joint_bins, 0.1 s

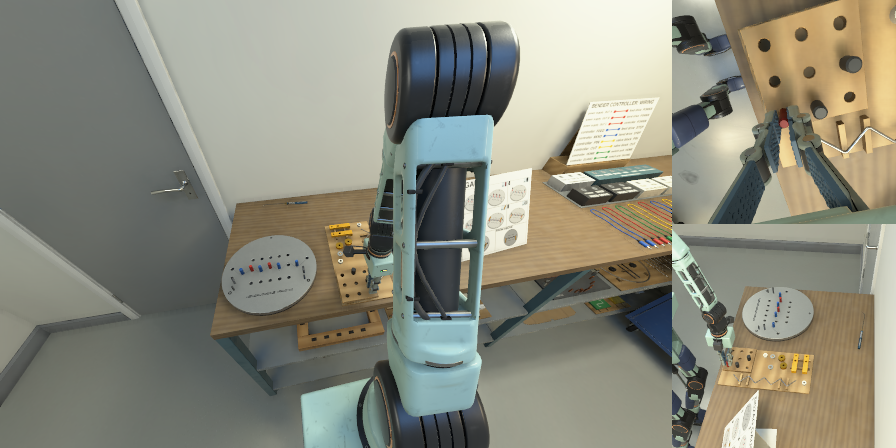R joints 5 25 -8 134 9 21 70, 364 -74 44, 0 0 -100, 100 -1 0, 11. Torso joints 441. Base. Camera 1 119 694, 71 -15 -69, -20 -98 0

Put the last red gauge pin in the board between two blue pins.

128 128 128 128 128 128 128 0 128 128 128 128
